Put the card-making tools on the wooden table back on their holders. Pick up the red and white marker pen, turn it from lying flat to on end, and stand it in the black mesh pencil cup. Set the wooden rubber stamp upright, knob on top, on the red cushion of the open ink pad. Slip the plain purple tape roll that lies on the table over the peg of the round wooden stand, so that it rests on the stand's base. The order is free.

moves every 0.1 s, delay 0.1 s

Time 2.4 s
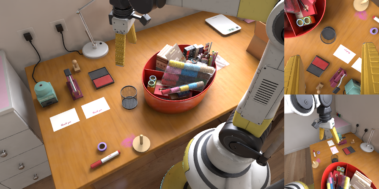C552 R486624401500600500470500404111e571545331

hold
R500503500
R500510500e500509500
R500518500e500518500
R500523500e500523500
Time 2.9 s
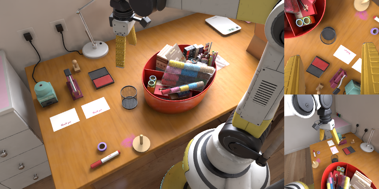C552 R486629401500600500470500404111e571549331

R500522500e500522500
R500518500e500521500
R500511500e500515500
hold
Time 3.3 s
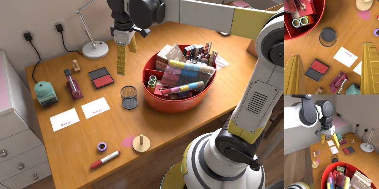C552 R486636401500600500470500404111e571557331

hold
hold
hold
hold
R496509492500502500460
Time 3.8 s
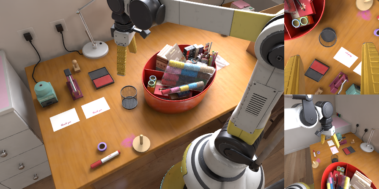C552 R486637401500600500470500404111e571557331

R491519483500504500460
R487527475500506500460
R485531471500508500460
R484534468500509500476
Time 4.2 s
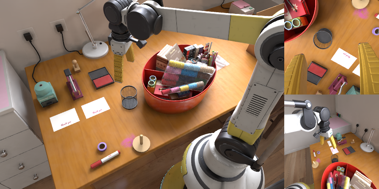C552 R482646393500600501464501407075e570557330

R483534468499509500500
R484534468499509500500
R483536468499509501500
R483536468499508501500
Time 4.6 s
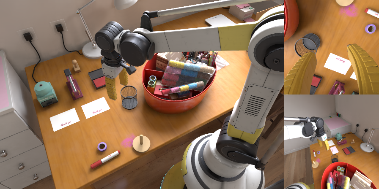C552 R475661379501600501451501413064e564558331

R484536468499508500500
R484536468499508500500
R483536468499509500500
R482535469499509500500
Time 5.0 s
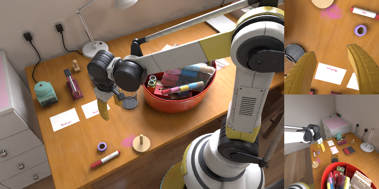C552 R467677365500600501441501420064e554560333

R482534469499508501500
R483533470499508501500
R483533470499508500500
R487526476499506500500
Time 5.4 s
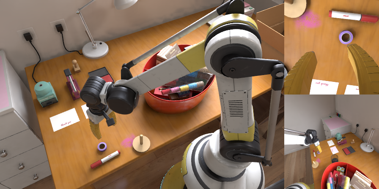C552 R459692351500600501431501428064e540565333

R491518482499505500500
R496509490
hold
hold
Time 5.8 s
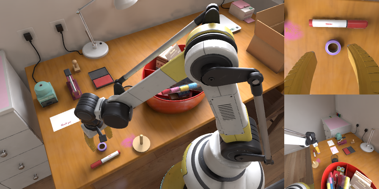C552 R456699345501600500426501432064e535568332

hold
R499510501
R499520501
R499524500
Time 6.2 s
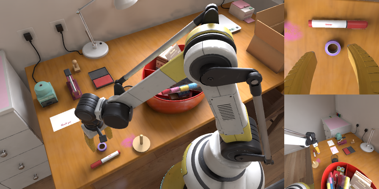C552 R456701345500600500427500432064e532569332

R500524499
R500520499
R500515500
R500507500
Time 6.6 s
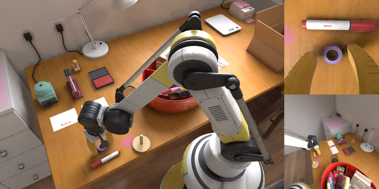C552 R456711345500600500427500432064e526574333

hold
hold
R500500500500500500463
hold
hold
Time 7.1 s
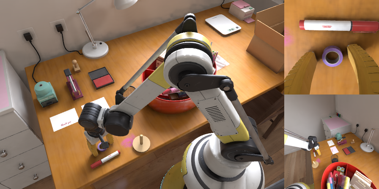C552 R456712345500600500427500432064e525574334

hold
hold
hold
R500499500
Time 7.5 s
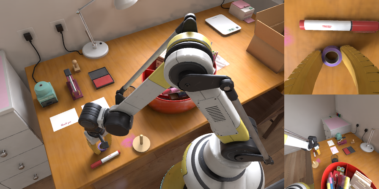C552 R456712345500600500427500432036e525574334

R500488500
R500477500
R500473500
R500477500
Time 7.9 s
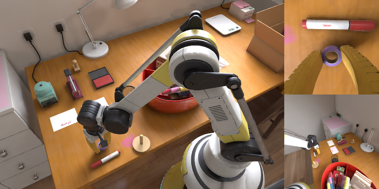C552 R456705345501600500427500432036e531570333

R500485500
hold
hold
hold
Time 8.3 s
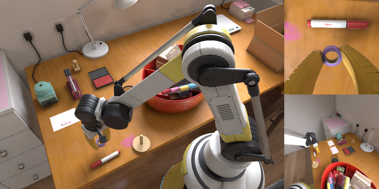C552 R456700345500600500427500432036e534568332

R512493501500504500500
R524485503501509500500
R537477504501512501500
R543474504500514500500
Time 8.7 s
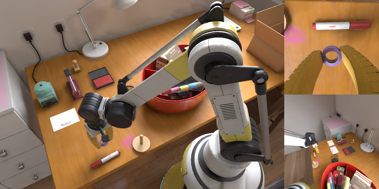C552 R463696346500600500421500439036e545563331

R548474504500516500500
R551476504500518500500
R553483504500518499500
R551493504500517499500
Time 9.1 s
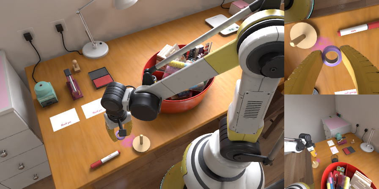C552 R484685347499600500408499460036e569557327

R540501503500514499500
R530505502501510499500
R514504502501505499500
hold
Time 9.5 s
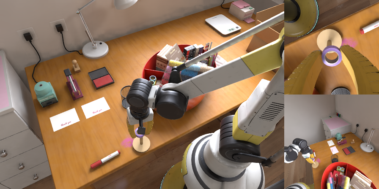C552 R499686348499600501403499477036e580557324

R500500500
hold
R500501500
R500508500
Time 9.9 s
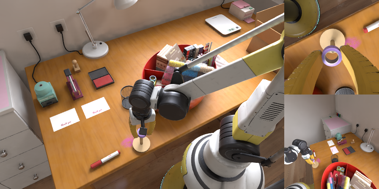C552 R500686348500600501402500478036e579557324

R499515500
R499518500
R500520500
R500526500
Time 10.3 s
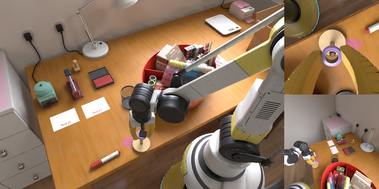C552 R500692348499600501403500478036e571557327

R500530500
R500530500
R500525499
R500518499
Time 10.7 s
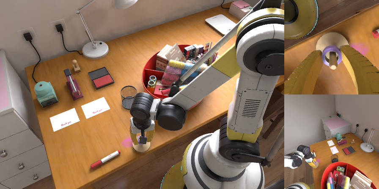C552 R500705348499600501403499478036e554560332

R500512500
R500506500
R500502500
hold
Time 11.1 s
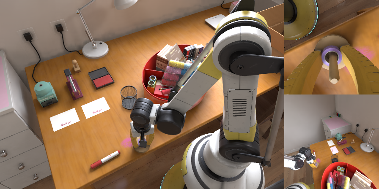C552 R500709348500600501402500478036e549562333

hold
R500501500500500500523
hold
hold
hold
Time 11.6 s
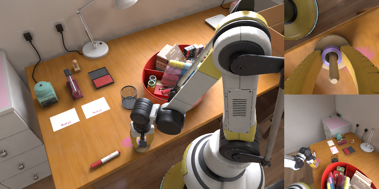C552 R500709348499600501403500478050e549562333

hold
hold
hold
hold
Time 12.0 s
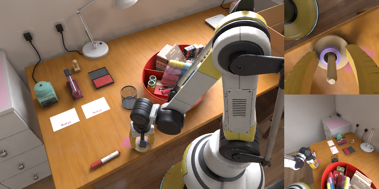C552 R500709348500600501403500478058e549562333

R500486500
R500471500
R501458499499501500500
R498453500499502500483
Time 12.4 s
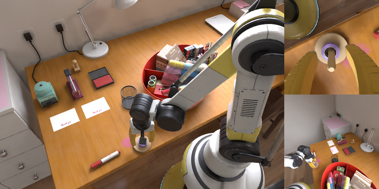C552 R499698348500600500402500478058e564558329

R494456498498507501500
R490467496497513502500
R486480495496517503500
R486489494495518503500
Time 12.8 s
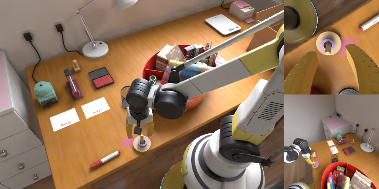C552 R496684347498600497400498495050e578557325

R486495494495518503500
R485499495495517502500
R484502495495517502500
R484504493494518503500
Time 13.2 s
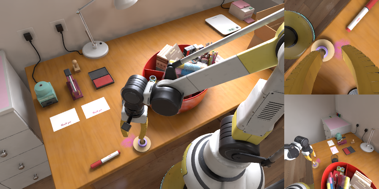C552 R489683345493599490402495521042e575557325

R485507493495517503500
R485509494495517503500
R485511495495518502500
R487511495494518502500
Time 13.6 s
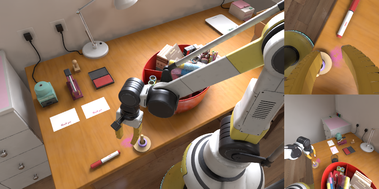C552 R483687342486598486412494546042e569557327

R488513495495517502500
R489514496495517503500
R489515496495518503500
R490516496495518502500
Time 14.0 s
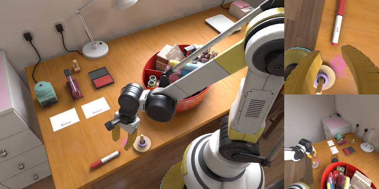C552 R478693340479596483427496568042e561558330

R491516496495517502500
R492515497495516502500
R493512497496513502500
R495508497497510501500
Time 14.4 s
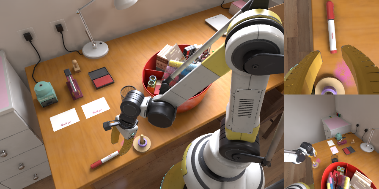C552 R474699339472594482445499583042e553560332

R498503499
R500501500
hold
R500500500
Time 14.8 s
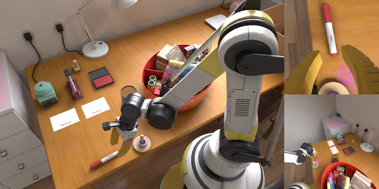C552 R474700338471594482448500586042e552561332

R499501500
R498509499
R497518499
R495522499
R496522499
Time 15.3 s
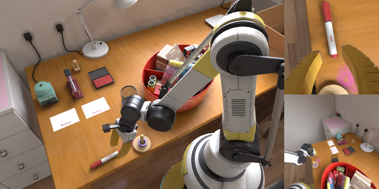C552 R472705338471594482448500586042e543564335

R497518498
R497513498
R499506499
R500503500500500500490
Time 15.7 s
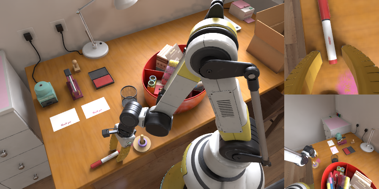C552 R471711337471594482449500586042e537567336

R500503500500500500490
R500503500500500500490
hold
hold
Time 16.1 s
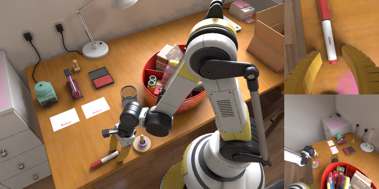C552 R471711337470594482449500586038e537567336

R499503500500500500490
R499503500500500500490
R499503500500500500490
hold
